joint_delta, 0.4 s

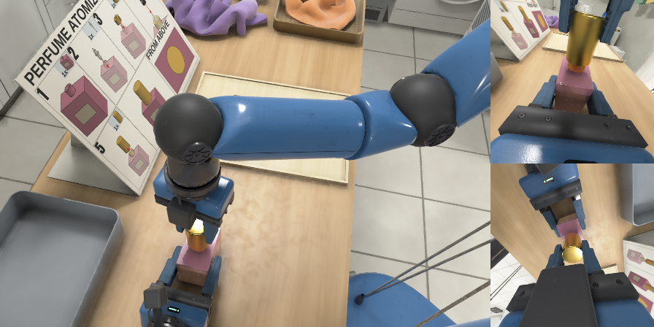R joints -34 39 68 0 -107 -50, 552 106 135, 0 0 -100, 100 -10 0, 37. L joints 15 27 39 72 -95 65, 551 122 44, 5 -97 -24, -100 -5 0, 56. Torso joints 758. Base. Camera 423 382 703, 13 -58 -80, -96 -29 5

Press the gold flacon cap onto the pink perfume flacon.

R499499494500507501490 L500500500500500500494 B500500500
